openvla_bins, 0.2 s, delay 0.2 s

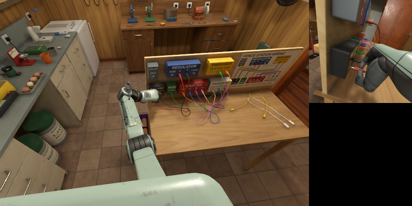R 3 -30 969, 24 27 93, 96 -23 -18, 0, tips 23 41 128, 24 67 131, 8 54 79, -13 51 69. Base. Head 83 48. Camera 804, 0 -67 -74

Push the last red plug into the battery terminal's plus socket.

127 127 128 128 128 128 0 128 128 128 128 128 128 128 128 128 128 128 128 128 128 128 128 128
